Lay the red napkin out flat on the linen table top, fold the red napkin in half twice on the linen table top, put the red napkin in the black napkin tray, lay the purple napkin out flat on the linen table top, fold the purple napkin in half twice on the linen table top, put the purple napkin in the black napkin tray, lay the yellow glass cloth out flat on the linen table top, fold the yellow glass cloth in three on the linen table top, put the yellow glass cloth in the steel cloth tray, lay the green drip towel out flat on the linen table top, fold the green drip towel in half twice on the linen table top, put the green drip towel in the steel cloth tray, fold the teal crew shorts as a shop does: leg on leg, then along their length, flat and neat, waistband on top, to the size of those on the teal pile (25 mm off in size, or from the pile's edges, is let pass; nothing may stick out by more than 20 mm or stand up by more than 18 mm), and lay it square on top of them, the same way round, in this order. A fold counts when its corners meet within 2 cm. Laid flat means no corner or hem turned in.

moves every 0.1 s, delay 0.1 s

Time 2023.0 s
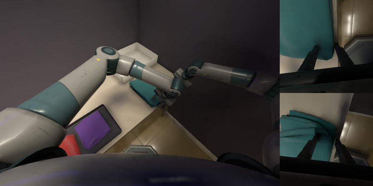C556 R564662376479595521566530431057e637577305 L527662342477595523566533432051e462572342

R502502495502500502500 L502500496
L501500497502500502500
hold
R501501497
hold
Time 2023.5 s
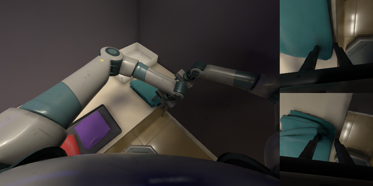C556 R564662375477594524565534432056e639577302 L527662341474593526565537433051e466572341

hold
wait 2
R501501497500500500495 L500500498500500500495
R502500496501500501491 L501500497501500500490
R503501495502500501500 L502500496502501501500
R503501495502500502495e505499494 L502500495503501503493
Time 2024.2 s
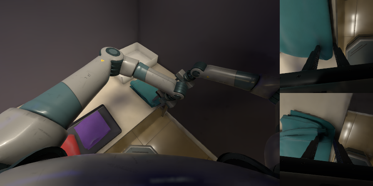C556 R564662375476594525565535432048e640578301 L528662341474593527565537434042e467572341

R502501495503500502500 L502500495504500504500
R502501496503500503500 L502500496505500504500
L502501497504500503500
L501500497
hold
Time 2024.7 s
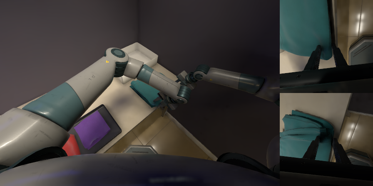C556 R565662374472592529564540434044e643577298 L528662340469589532562545436036e472572339

L500500498499500500504
hold
hold
L499500499500500499497
hold
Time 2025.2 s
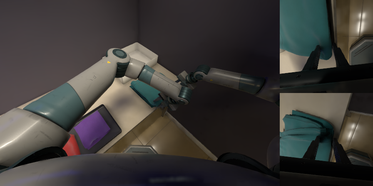C556 R565662374472591529563541434044e643577297 L529662339468589532562545436041e473572339

L499500499500500499497
hold
hold
R501499497501500500503 L500499498501500501505
R501497497502500501510 L500496497501500502511
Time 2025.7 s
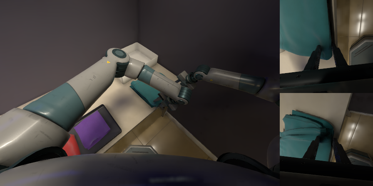C556 R565662374472591529563541434044e643577297 L529662340469589533562545436036e473572339

R502491496 L501490497
R502484497501500501500 L501483497
R501476497 L501476497500500499500e500484503
R500471498499500499500 L501472498499500498500
R499471499 L500472499498500498500
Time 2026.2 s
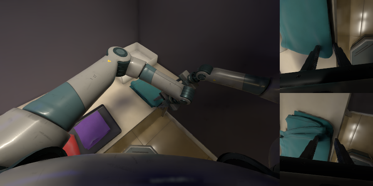C556 R566658373470591531563543435054e645576295 L529658339467588534561547436047e474570339

R498476499498500498503 L499476500498500498500
R498484500499500499503 L498484500
R498491499499500500495
R499496499
L499498499
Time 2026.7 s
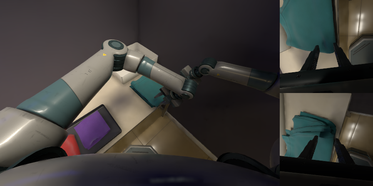C556 R566650373472591529563541434052e646572296 L529649339470590532562544435047e472564341

hold
hold
hold
hold
R499498499498500497491 L499499499497500497492
R499498499495500495474 L498498499494500495476
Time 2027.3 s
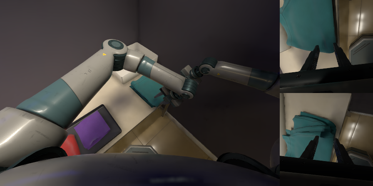C556 R566649373472591529563541434051e645572296 L529649339470590532562544435047e472564341

R498496499492500491500 L497497500490500491500
R498495499489500488484 L497496501487500487486
R498494498487500486500 L497495501485500485500
R499494498486500486492 L497494500485500485492
R500494498488500488500 L498494499487500487500
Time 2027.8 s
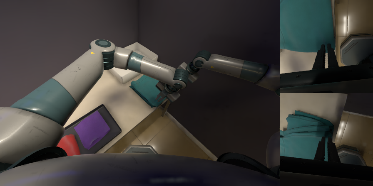C556 R566648373485597516568522430000e640569304 L529648339484597517567523430000e460565344

R500495498490500491500 L499495499490500489500
R500496498494500494500 L499496499493500493500
hold
hold
hold
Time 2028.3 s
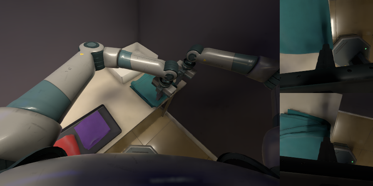C556 R566647372495600505569507428000e633567312 L529646339495600505569507428000e448568345

hold
R494506502498500498500 L493507500499500498500
R490514504497500497500 L488515501497500497500
R489521505496500496500 L486522501496500496500
R491523504496500496500 L489523500496500497500e484516498
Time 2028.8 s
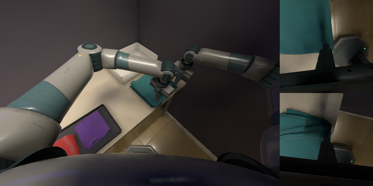C556 R564650373497600503569504428000e630568315 L526649339497600503569504428000e445570345

R496521501e486508510 L493522499
R499519499 L497519499499500499500
R500514499 L499514499
R499511498 L499511499
R498508499 L499508499
